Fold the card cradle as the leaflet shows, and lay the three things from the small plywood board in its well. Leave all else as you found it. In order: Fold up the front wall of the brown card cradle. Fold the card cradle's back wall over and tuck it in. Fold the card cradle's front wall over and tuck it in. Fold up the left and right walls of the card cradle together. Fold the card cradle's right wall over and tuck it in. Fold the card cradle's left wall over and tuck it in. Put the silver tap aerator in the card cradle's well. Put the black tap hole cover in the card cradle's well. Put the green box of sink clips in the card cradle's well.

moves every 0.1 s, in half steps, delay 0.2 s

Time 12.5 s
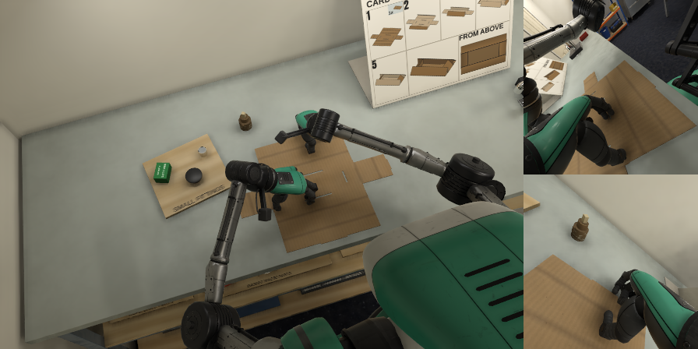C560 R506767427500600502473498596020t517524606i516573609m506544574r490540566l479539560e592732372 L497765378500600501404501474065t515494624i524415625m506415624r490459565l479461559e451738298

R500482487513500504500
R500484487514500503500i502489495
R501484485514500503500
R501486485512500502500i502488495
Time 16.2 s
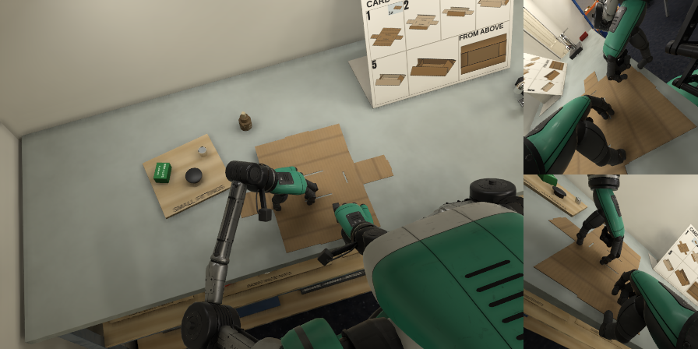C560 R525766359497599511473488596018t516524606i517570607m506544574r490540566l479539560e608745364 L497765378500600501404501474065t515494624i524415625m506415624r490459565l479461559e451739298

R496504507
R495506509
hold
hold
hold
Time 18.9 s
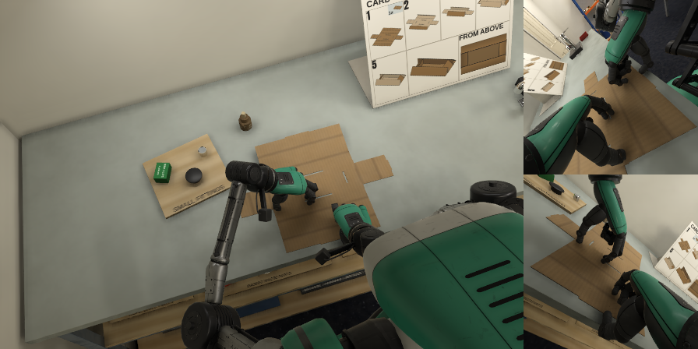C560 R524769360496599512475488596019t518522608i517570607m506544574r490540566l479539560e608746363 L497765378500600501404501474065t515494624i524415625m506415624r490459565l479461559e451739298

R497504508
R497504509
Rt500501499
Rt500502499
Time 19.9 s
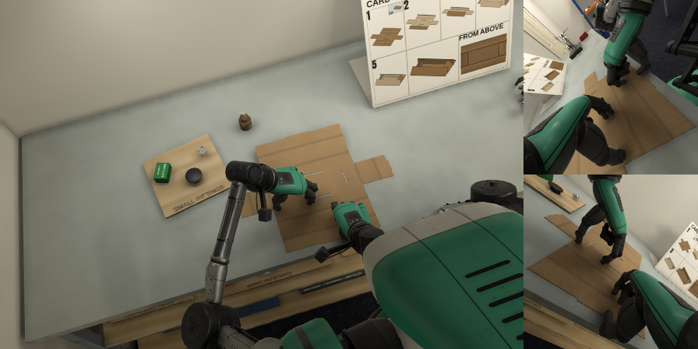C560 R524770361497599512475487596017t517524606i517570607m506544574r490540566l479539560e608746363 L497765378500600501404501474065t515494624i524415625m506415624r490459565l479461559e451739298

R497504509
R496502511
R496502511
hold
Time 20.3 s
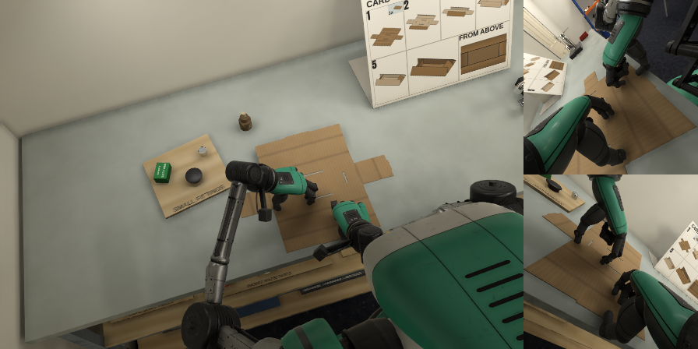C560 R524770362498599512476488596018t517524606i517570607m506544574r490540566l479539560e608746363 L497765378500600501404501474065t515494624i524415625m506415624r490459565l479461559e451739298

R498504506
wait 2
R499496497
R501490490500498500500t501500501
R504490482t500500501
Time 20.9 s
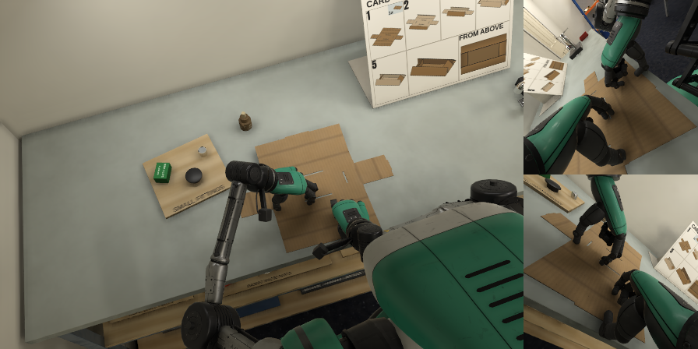C560 R524770363498599512476488596018t517524606i517570607m506544574r490540566l479539560e608746363 L497765378500600501404501474065t515494624i524415625m506415624r490459565l479461559e451739298

R506496477
R503500484
R499502496
R497502503
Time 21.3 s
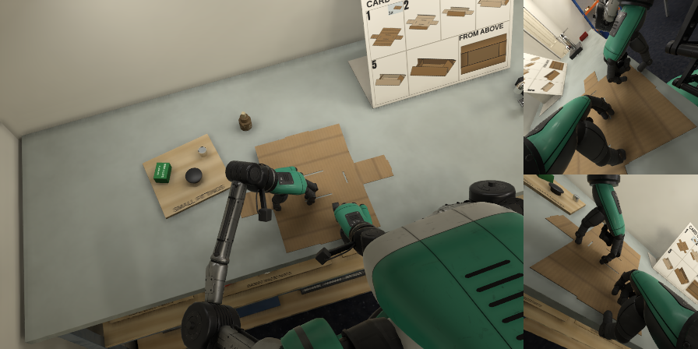C560 R525768358497599512475488596018t517523607i517570607m506544574r490540566l479539560e607747363 L497765378500600501404501474065t515494624i524415625m506415624r490459565l479461559e451739298

hold
hold
R498506506
R497514508
R497516508
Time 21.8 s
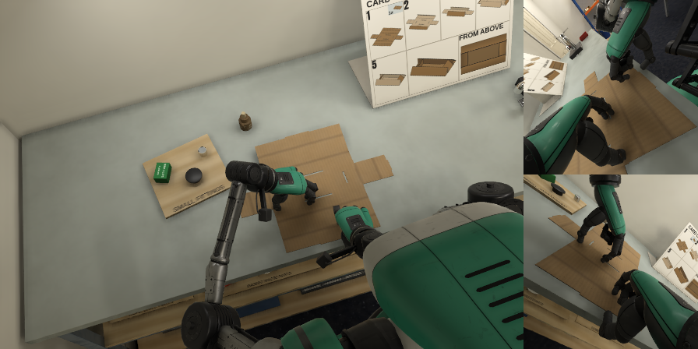C560 R525768358497599512475488596018t517523607i517570607m506544574r490540566l479539560e607747363 L497765378500600501404501474065t515494624i524415625m506415624r490459565l479461559e451739298

R496512505
R497508503
R499508504
R499508504
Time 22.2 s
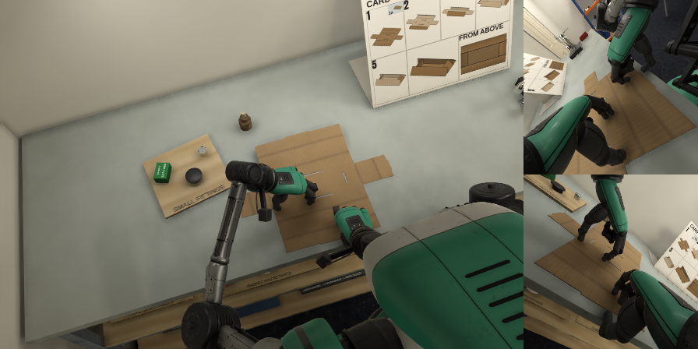C560 R525770358497599512475488596018t517524607i517570607m506544574r490540566l479539560e608747362 L497765378500600501404501474065t515494624i524415625m506415624r490459565l479461559e451739298

hold
hold
R498506506500500500500
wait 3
R497504509
R496502511
Rt501499500
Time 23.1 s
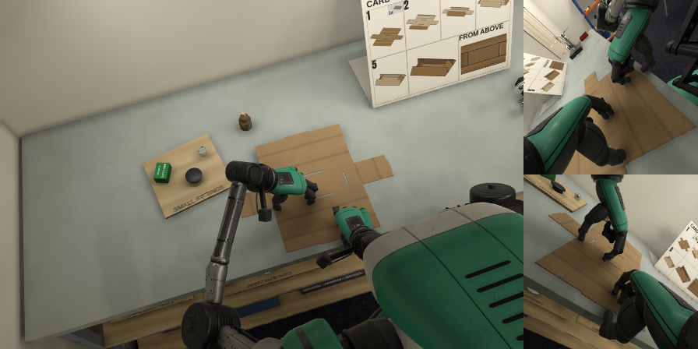C560 R525770358497599512475488596018t517524606i517570607m506544574r490540566l479539560e608747362 L497765378500600501404501474065t515494624i524415625m506415624r490459565l479461559e451739298

R497502508
Rt501500500
R497502508
R495502509
R494502511
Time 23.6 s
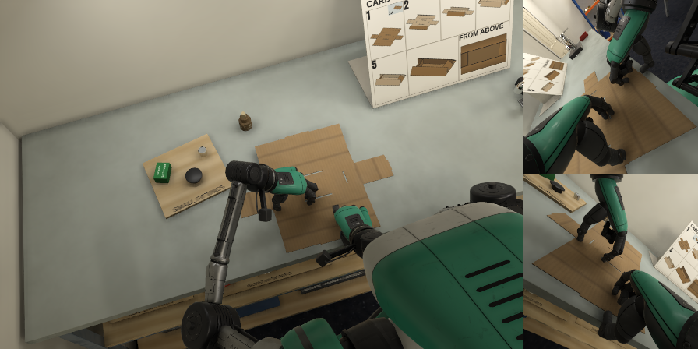C560 R525770359497599512475488596018t517523606i517570607m506544574r490540566l479539560e608747362 L497765378500600501404501474065t515494624i524415625m506415624r490459565l479461559e451739298

R496502511
Rt500501500 L496538501
hold
hold
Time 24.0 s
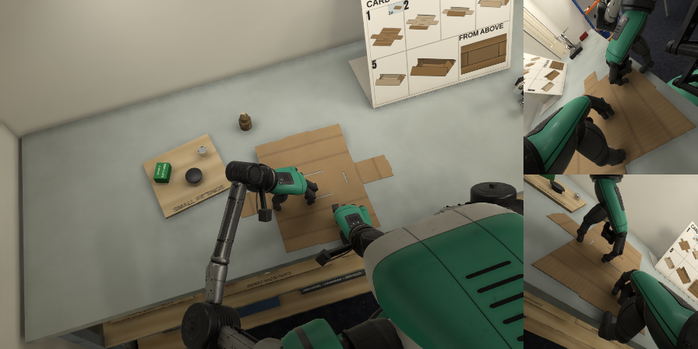C560 R524770360497599512475488596020t517522607i517570607m506544574r490540566l479539560e608747362 L497765378500600501404501473065t515494624i524415625m506415624r490459565l479461559e451739298

Rt500502499
R496502511498502499500t500503499
R496498513496502499500
R496494513494500498500
R494488513492500499500t500504498
R493484515488500498500t500505498
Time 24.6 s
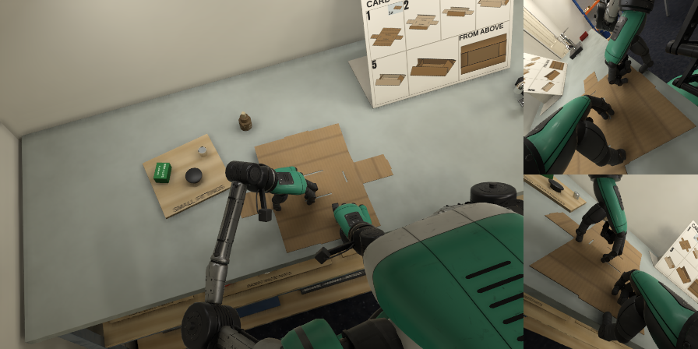C560 R524769360498599510475490596020t517521608i517570607m506544574r490540566l479539560e608747363 L497765378500600501404501473065t515494624i524415625m506415624r490459565l479461559e451739298

R494482517486500497500
R494480517487500496500t501506497
R494480519487500496500
R491480520487500496500t501507497
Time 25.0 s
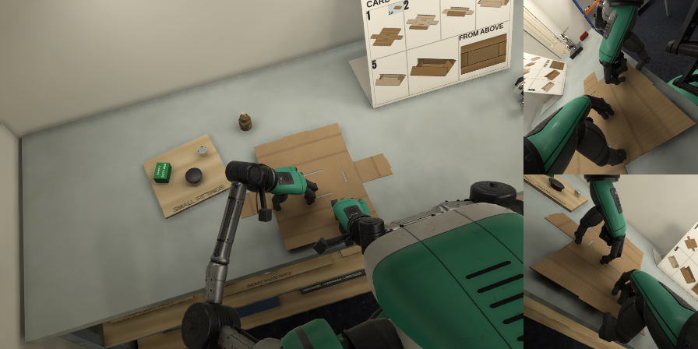C560 R524766361500600502475498597020t516521607i517570607m506544574r490540566l479539560e607746363 L497765378500600501404501473065t515494624i523415625m506415625r490459565l479461559e451739298

R492480523484502497500t501507497
R492480523484502497500
R494482519485500495500t501503499
R492484516487500496500t500497501
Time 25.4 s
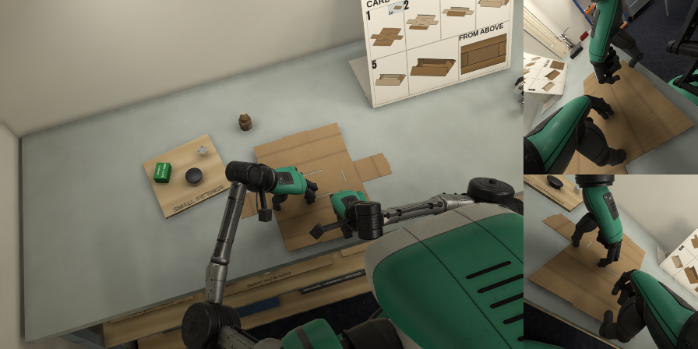C560 R523761364502600492476509597015t517527605i517570607m506544574r490540566l479539560e605743366 L497765378500600501404501473065t515494624i523415625m506415625r490459565l479461559e451739298

R494486519488500498500t500496502
R493492521488500498500
R494496517491500497500
hold
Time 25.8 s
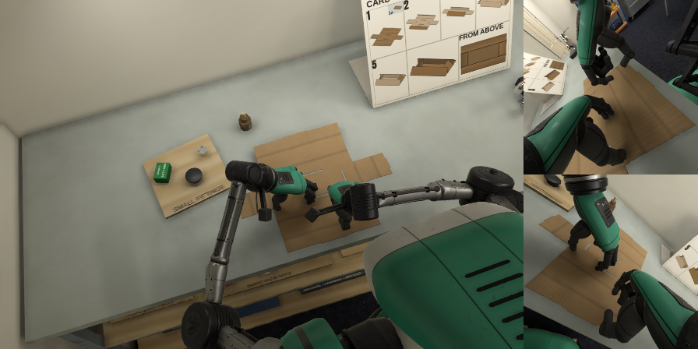C560 R523758366504599483476517596017t517524606i517570608m506544574r490540566l479539560e604740368 L497765378500600501404501473065t515494624i523415625m506415624r490459565l479461559e451739298

R498500506
hold
hold
R501504492513498504500e510490508
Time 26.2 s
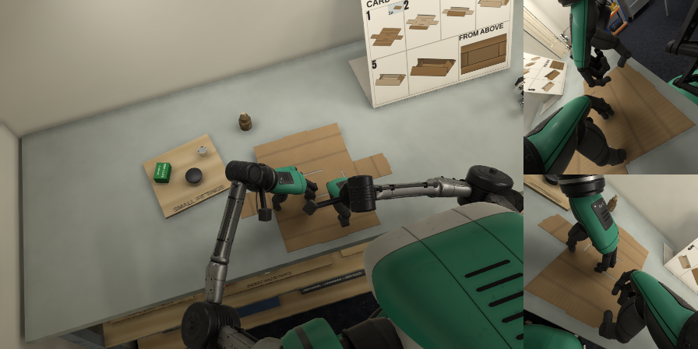C560 R523758367505598481476519595018t517524606i517570608m506544574r490540566l479539560e603739369 L497765378500600501404501473065t515494624i523415625m506415624r490459565l479461559e451739298

R504508480527498507500e517480512
R506508475533498509500e516484510
R506510475530498510500e509494503
R506516477527498509500
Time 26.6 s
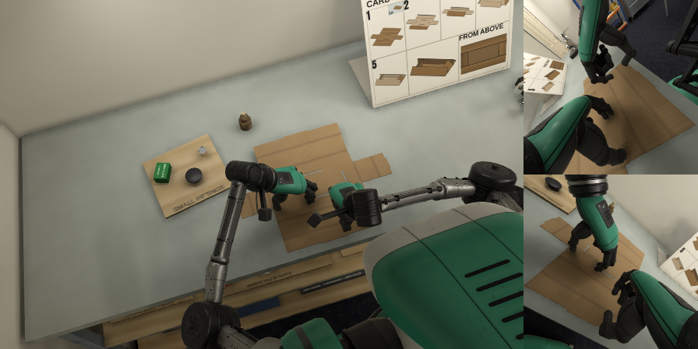C560 R524759364501600496474504597018t517524606i517570608m506544574r490540566l479539560e605737370 L497765378500600501404501473065t515494624i523415625m506415624r490459565l479461559e452738298

R506524481521498505500
R503534486512498502500
R501538492504500501500
R499528497
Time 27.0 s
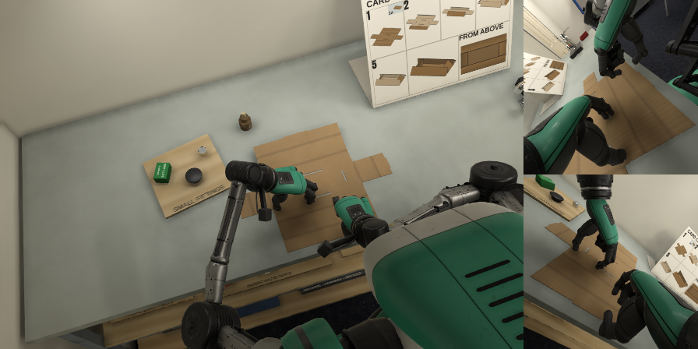C560 R525763360497599512473488595018t517524606i517570607m506544574r490540566l479539560e607738370 L497765378500600501404501473065t515494624i523415625m506415624r490459565l479461559e451739298

hold
hold
hold
R499508504
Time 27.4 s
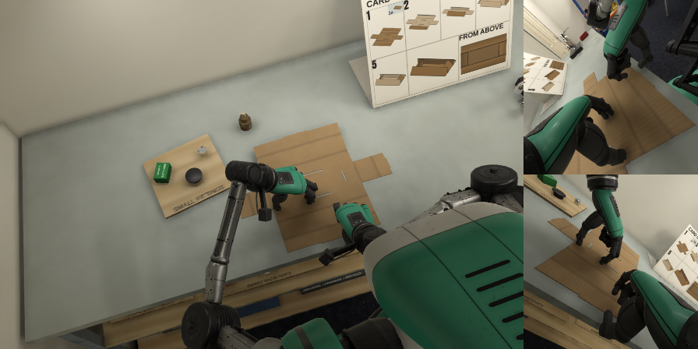C560 R525766359496599512473488596018t517524606i517570608m506544574r490540566l479539560e608739369 L497765378500600501404501473065t515494624i523415625m506415624r490459565l479461559e451739298

R498522506
R496526505
R496518505
R496510505
hold
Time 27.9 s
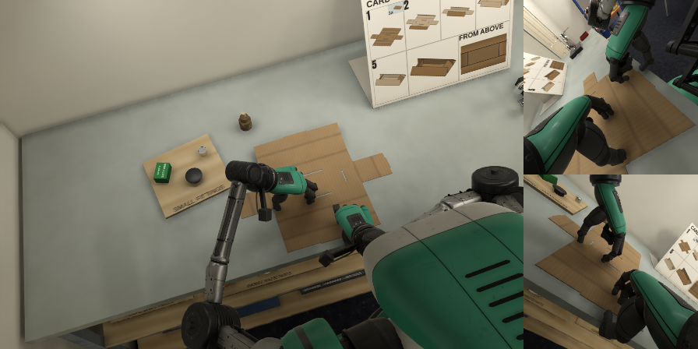C560 R525770359496599512473488596018t517524606i517570608m506544574r490540566l479539560e608740368 L497765378500600501404501473065t515494624i523415625m506415624r490459565l479461559e451739298

R499506504
hold
R499506504
hold
Rt500499501
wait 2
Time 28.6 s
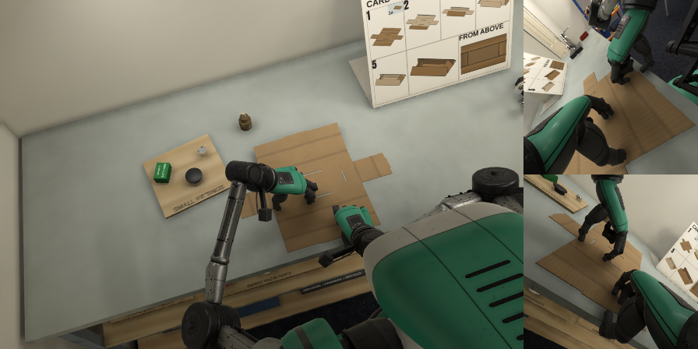C560 R525770359496599512473488596017t517524606i517570608m506544574r490540566l479539560e609740368 L497765378500600501404501473065t515494624i523415625m506415624r490459565l479461559e451739298

R497504508
R498500512501500498500
R497500514t500499501
R496500513
R496500511
R496502511
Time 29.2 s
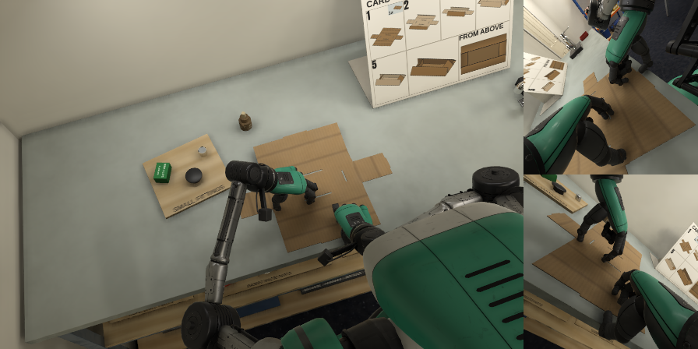C560 R525770360497599512473488596019t517523607i517570608m506544574r490540566l479539560e609740368 L497765378500600501404501473065t515494624i523415625m506415624r490459565l479461559e451739298

R497502509t500501499
hold
R497502509t500502498
Rt500503498
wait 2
R496502511t500504498
R496500513498500499500t499504498
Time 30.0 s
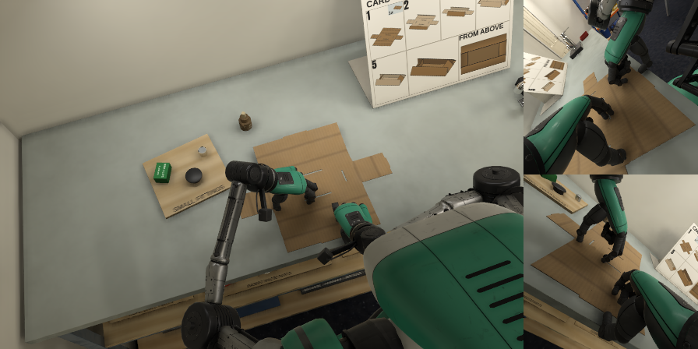C560 R525770361497599512473488595020t517522607i517570608m506544574r490540566l479539560e609740368 L497765378500600501404501473065t515494624i523415625m506415625r490459565l479461559e451739298

R496496513496502499500
R494492513494502498500t500505498
R494488513492500497500t500505498
R495484515489500496500
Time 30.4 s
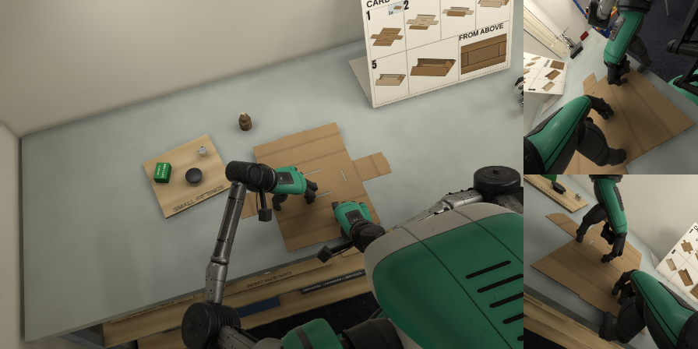C560 R525769361498599510473490596020t516522607i517570608m506544574r490540566l479539560e609740368 L497765378500600501404501473065t515494624i523415625m506415625r490459565l479461559e451739298

R494482517487500496500t501506497
R494480519487502496500
R493478521486500497500 L497540497
R491478520486500497500t501507497
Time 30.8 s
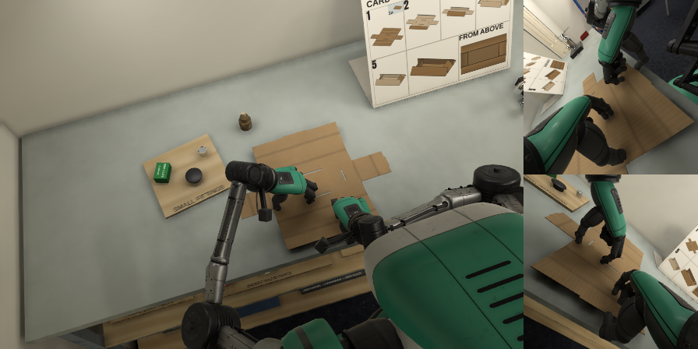C560 R525766362500600502473499596020t516522607i517570608m506544574r490540566l479539560e608739369 L497765378500600501404501473065t515494624i523415625m506415625r490459565l479461559e451739298

R490480522487500496500
R490482522485502495500
R492484523485502495500t502507497
R492486523487500496500
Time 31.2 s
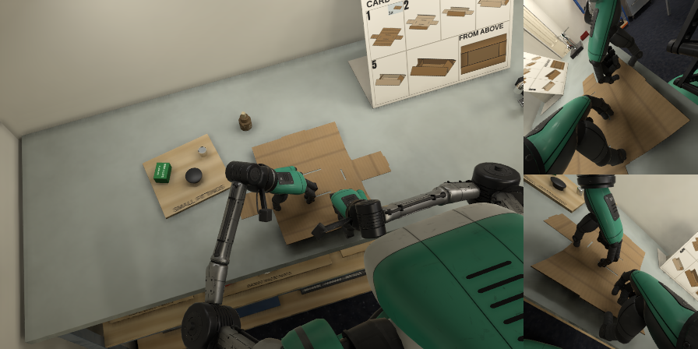C560 R524761364503600491473510596019t516523606i517570608m506544574r490540566l479539560e606738370 L497765378500600502404501473065t515495624i522415625m506415625r490459565l479461559e451739298

R492488523489500496500t502507497
R491488520488500498500t502507498
R492494518490502499500
hold
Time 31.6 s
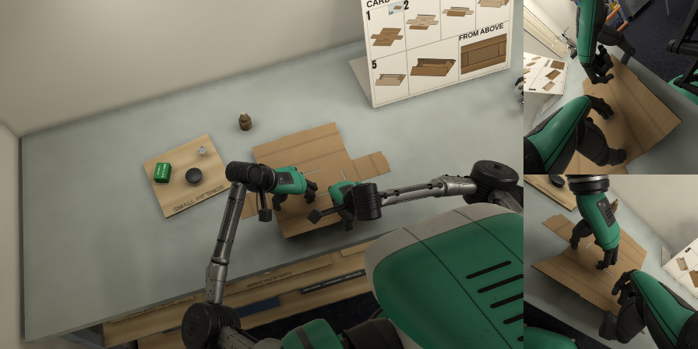C560 R523758366505599484473517595018t517524605i517570608m506544574r490540566l479539560e605737370 L497765378500600502404501473065t515495624i522415625m506415625r490459565l479461559e451739298

Rt500498501
Rt499495502
L497538497
R499500504t499497501
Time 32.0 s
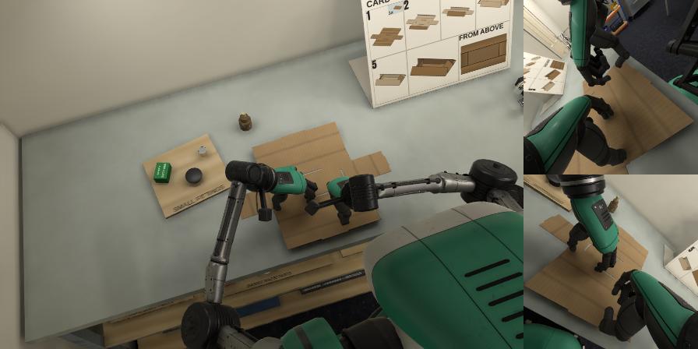C560 R523757367505598482474519595015t518527605i517570607m506544574r490540566l479539560e604737371 L497765378500600501404501473065t516495624i523415625m506415625r490459565l479461559e451739298

Rt500496504i499504506m500500504
Rt500488514i500515515m499505523
Rt502476517i501527516m499528544
R497502503t498470512i506528509m500551543
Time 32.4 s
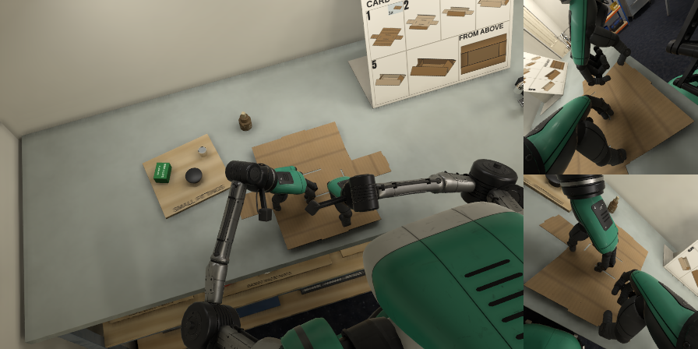C560 R523757367505598482474519595024t518520612i516576616m506543582r490540566l479539560e605737370 L497765378500600501404501473065t516495624i523415625m506415625r490459565l479461559e451739298

Rt498476504i506519502m501554526
Rt497488500i505507500m502537507
Rt499495499i503502500
hold
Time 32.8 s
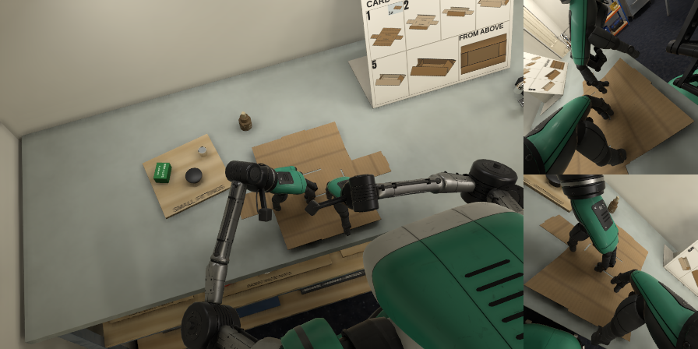C560 R523757367505598482474519595096t516489624i522605624m506601626r490540566l479539560e604737370 L497765378500600501404501473065t516495624i523415625m506415625r490459565l479461559e451739298

hold
R511492493510498501500t500510502i500495501m500495500e514486509
R525484483520498504500t500512502i500490501m500489500e526472517
R531480477525498506500t500514501i500490500m500488500e529462520
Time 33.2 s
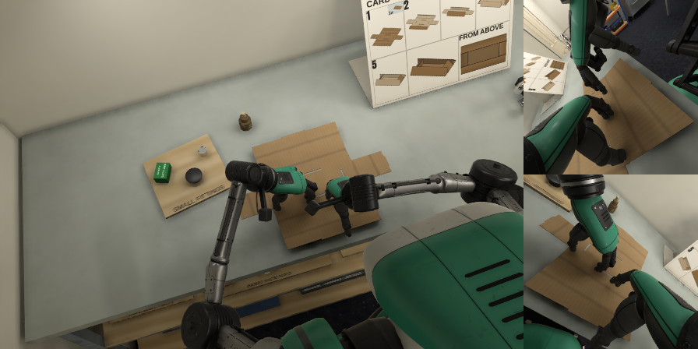C560 R524757366505599484473517595096t515490624i524602625m507605625r490540566l479539560e605736371 L497765378500600501404501473065t516495624i523415625m506415625r490459565l479461559e451739298

R528484478523498508500t500510500m500488500e523462518
R520490479523498508500t500509499i500493499m500488500e515462518
R514500484523498506500t500510500i500490500m500488500e508468515
R507506485523498506500t500511500i500489500m500488500e496476511
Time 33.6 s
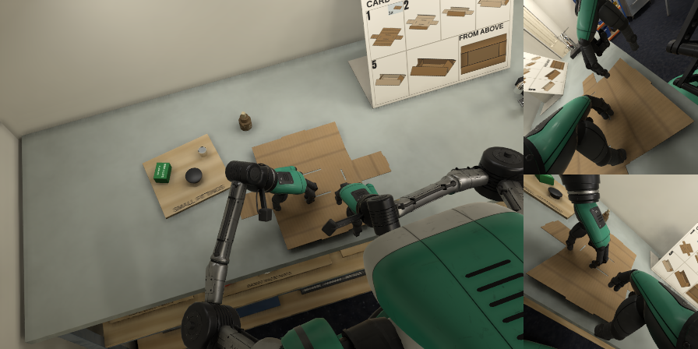C560 R529753362499600501471499596069t515506625i524591626m506589625r490540566l479539560e610728375 L497765378500600501404501473065t516495624i523415625m506415625r490459565l479461559e451739298

R504510489523500506500t500511500i500489500m500488500e489472513
R501514490523500508500t500509500i500488500m500488500e482460515
R500518494523500508500t500509500i500488500m500488500e475446517
R498524493523500506500t500510500i500489500m500494500e464438520
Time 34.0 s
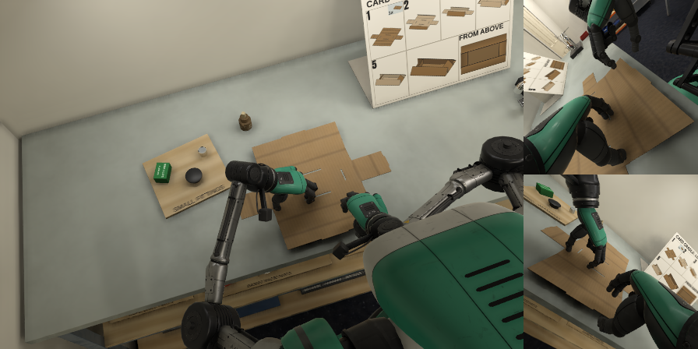C560 R531755359495598518471481594041t515518625i524576626m506573626r490540566l479539560e609722378 L497765378500600501404501473065t516495624i523415625m506415625r490459565l479461559e451739298

R497524497523500506500t500503500i500494500m500496500e453434516
R497516501t500504500i500496500e465452509
R499508504504500501500t500503499i500497499m500497499r500500499
Rt500509498i499495499m500495499r500500498l500500498
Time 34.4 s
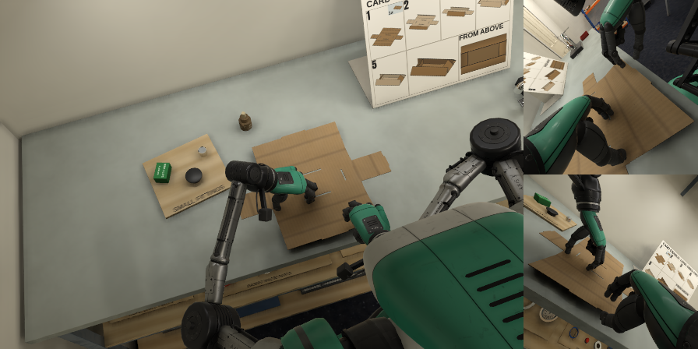C560 R531758358490594533472466590025t515525625i524566626m506566626r490540566l479539560e601710381 L497765378500600501404501473065t516494624i523414625m506415625r490459565l479461559e451738298

Rt500502500i500501500m500499500r500501500l501500500
Ri500502500m500501500r500500501
R499510504r500500501l500500501
R499528504
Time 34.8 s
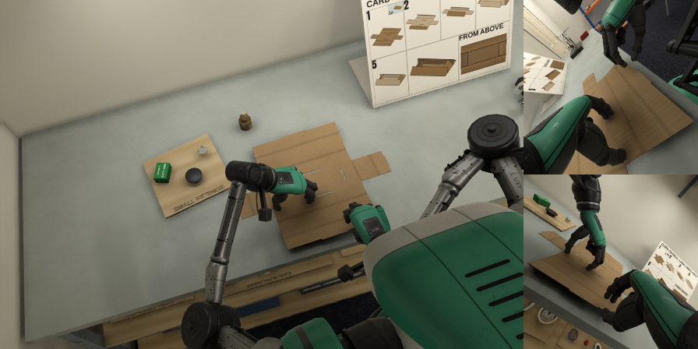C560 R531759358490594532472466590019t515530624i523564625m506564625r490540566l479539559e601710381 L497765378500600501404501473065t516495624i523415625m506415625r490459565l479461559e451739298

R496536505m500501500
R496528507500500500500
R494514513
R493506521498500499500
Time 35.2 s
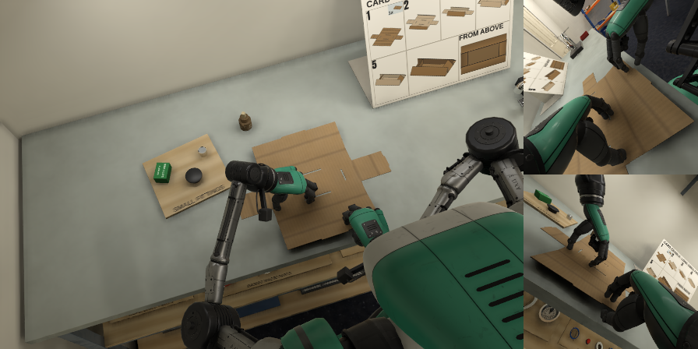C560 R531764359490594533472466590021t515529625i524565625m506565625r490540566l479539560e601712380 L497765378500600501404501473065t516495624i523415625m506415625r490459565l479461559e451739298

R490496528494500498500e516482503
R489484532494500498500
R488470536494500498500
R486462542491500497500
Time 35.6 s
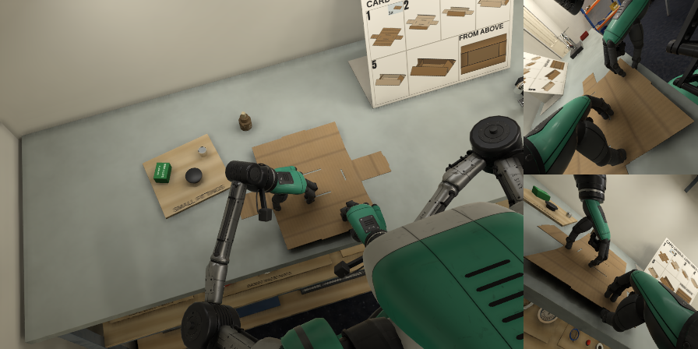C560 R530763363491595530472468591022t515528625i524565625m506565625r490540566l479539560e604710381 L497765378500600501404501473065t516495624i523415625m506415625r490459565l479461559e451738298

R484458547487500496500
R482460555483500494500t500502499
R480468559479500493500t500503499e529470501
R480480559477500494500t500504499e523476499
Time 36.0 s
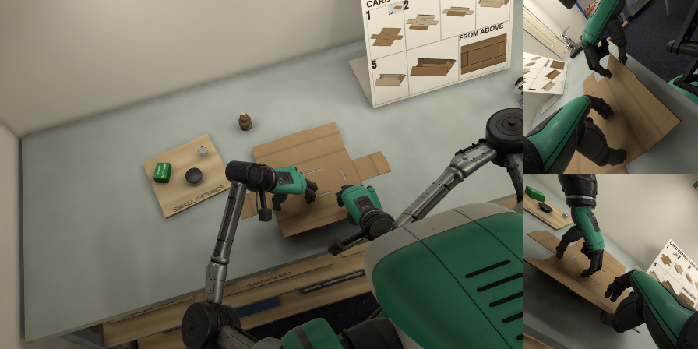C560 R527754372495598521471478593024t515526625i524565625m506565625r490540566l479539560e610705381 L497765378500600501404501473065t515495624i523415625m506415625r490459565l479461559e451739298

R487490540479500495500t500505499
R497502508485500495500t500506499
R504512480487500496500t500506499
R510522465487500496500
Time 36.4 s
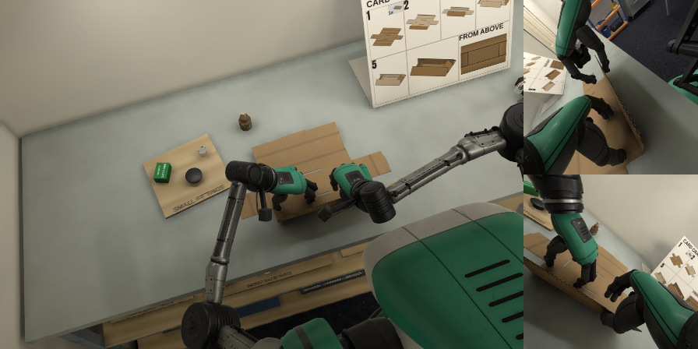C560 R525752377498600509471491595023t515527624i524565625m506565625r490540566l479539560e613702381 L497765378500600501404501473065t516495624i523415625m506415625r490459565l479461559e451739298

R510528465481500494500t500504499
R509536467475500492500
R505536479469500492500
R501538490465500490500e507512498
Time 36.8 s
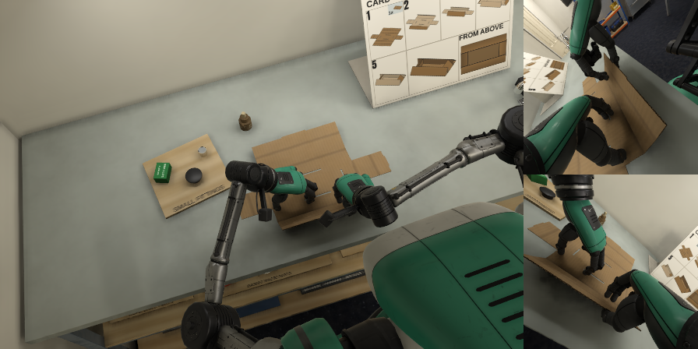C560 R528757369501600497471503596019t515531624i524565625m506565625r490540566l479539560e613705381 L497765378500600501404501473065t516495624i523415625m506415625r490459565l479461559e451739298

R497534501463500490500t500501500
R496530511464498488500t501504499
R493524521468498489500t501510498i500498500m500499500r500500498l500500498
R490516528477500492500t501515496i500496499m500497499r500500497l501500497
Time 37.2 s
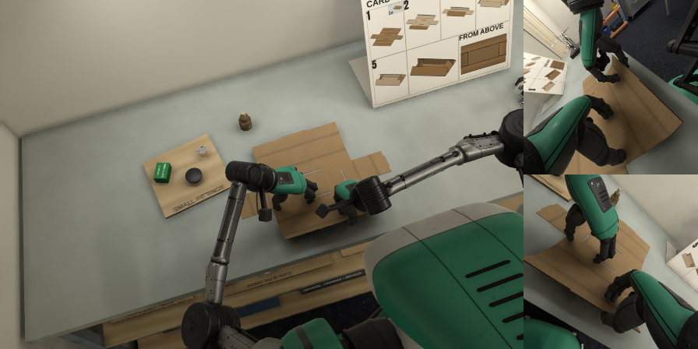C560 R528763368509596472472529591021t515527625i523563624m506564624r490540566l478539560e614707381 L497765378500600501404501473065t515495624i522415625m506415625r490459565l479461559e451739298

R489510532i500499500r500500497
R489506534498500499500t501511497r500500497l501501497
R489504532509500503500t501508499m500501501r500500497
R489502532520500504500t501508499i500503502m500502501r500500497l500500498
